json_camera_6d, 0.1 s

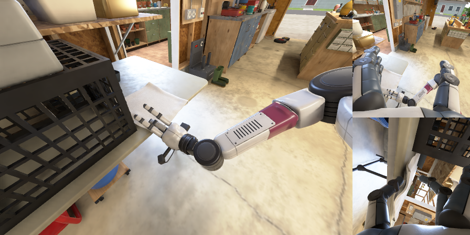R -81 36 464, -73 -29 62, -39 -57 -72, 34, tips 0 -27 145, 23 102 129, 0 25 146, -23 102 129. L 33 -261 -71, 30 -52 80, 95 22 -22, 126, tips 0 76 145, 23 -74 147, 0 -74 147, -23 -74 147. Head -7 46. Camera 1127, 0 -70 -72
{"right": {"position": [-0.081, 0.036, 0.464], "rotation": [-0.558, 0.773, -0.302, -0.394, -0.567, -0.724], "gripper": 0.034, "thumb": [0.000, -0.027, 0.145], "index": [0.023, 0.102, 0.129], "middle": [0.000, 0.025, 0.146], "ring": [-0.023, 0.102, 0.129]}, "left": {"position": [0.033, -0.261, -0.071], "rotation": [0.065, -0.824, -0.563, 0.951, 0.222, -0.216], "gripper": 0.126, "thumb": [0.000, 0.076, 0.145], "index": [0.023, -0.074, 0.147], "middle": [0.000, -0.074, 0.147], "ring": [-0.023, -0.074, 0.147]}, "head": [-0.122, 0.797]}

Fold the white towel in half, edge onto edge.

{"right": {"position": [-0.085, 0.041, 0.462], "rotation": [-0.596, 0.691, -0.410, -0.330, -0.676, -0.659], "gripper": 0.032, "thumb": [0.000, -0.026, 0.145], "index": [0.023, 0.103, 0.129], "middle": [0.000, 0.024, 0.146], "ring": [-0.023, 0.102, 0.129]}, "left": {"position": [0.033, -0.261, -0.071], "rotation": [0.064, -0.825, -0.562, 0.950, 0.222, -0.218], "gripper": 0.126, "thumb": [0.000, 0.076, 0.145], "index": [0.023, -0.074, 0.147], "middle": [0.000, -0.074, 0.147], "ring": [-0.023, -0.074, 0.147]}, "head": [-0.121, 0.798]}
